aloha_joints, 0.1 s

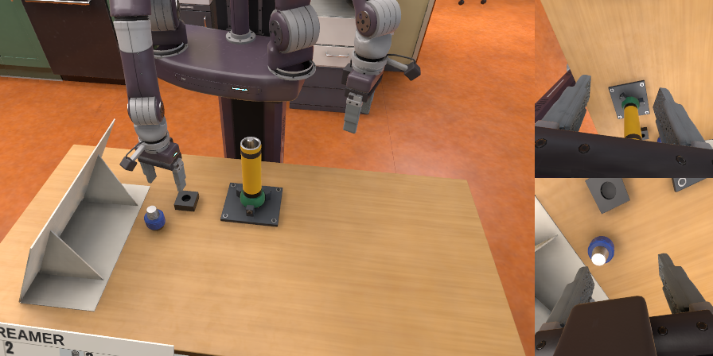R joints -22 27 41 91 2 21 -156, 395 -51 182, -1 1 -100, 7 100 1, 78. L joints 47 -6 23 120 0 43 -150, 246 388 377, 0 0 -100, 97 -23 0, 74. Torso joints 812. Base. Camera 978 395 893, -67 -20 -71, -29 96 1
[0.818, -0.110, 0.400, 2.103, -0.003, 0.743, -2.619, 0.78, -0.383, 0.470, 0.709, 1.592, 0.027, 0.373, -2.717, 0.83, 0.812, 0.000, 0.000, 0.000]

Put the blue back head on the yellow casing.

[0.818, -0.110, 0.400, 2.103, -0.005, 0.744, -2.618, 0.78, -0.322, 0.533, 0.723, 1.549, 0.024, 0.337, -2.801, 0.83, 0.812, 0.000, 0.000, 0.000]
